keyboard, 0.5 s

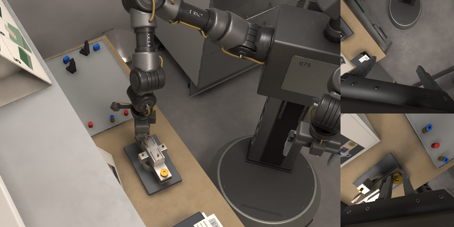R -25 1412 900, 0 100 1, -7 -1 100, 26. L 434 1160 680, 0 100 0, 97 0 -25, 110. Base. Camera 1502, 4 82 57, 100 -5 0

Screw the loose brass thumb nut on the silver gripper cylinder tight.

R> e57 j1 x14
